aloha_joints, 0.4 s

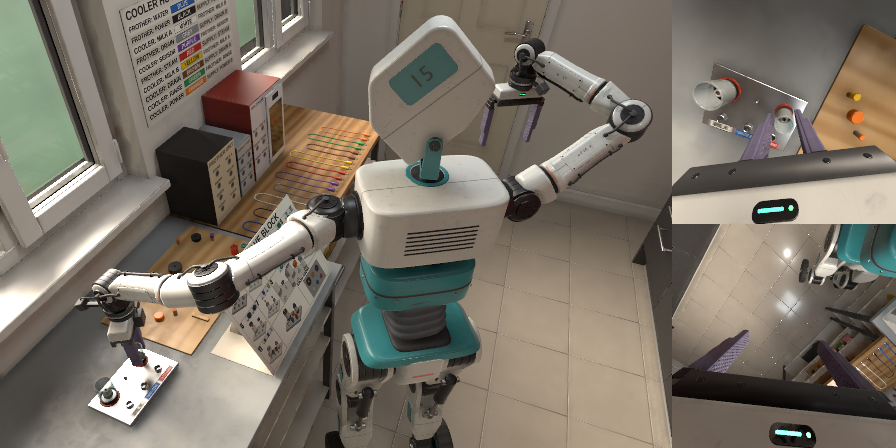R joints -4 124 34 108 -49 102 -146, 330 -345 417, 0 0 -100, 0 100 0, 128. L joints 87 128 -111 75 98 -69 -147, 20 736 54, 0 0 -100, 100 -3 0, 40. Torso joints 396. Base. Camera -815 407 1156, 74 -16 -65, -19 -98 3
[1.527, 2.230, -1.937, 1.307, 1.711, -1.196, -2.561, 0.31, -0.075, 2.156, 0.588, 1.877, -0.849, 1.787, -2.552, 1.00, 0.396, 0.000, 0.000, 0.000]

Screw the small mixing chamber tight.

[1.498, 2.221, -1.937, 1.303, 1.735, -1.183, -1.710, 0.31, -0.075, 2.158, 0.590, 1.874, -0.847, 1.788, -2.552, 1.00, 0.395, 0.000, 0.000, 0.000]
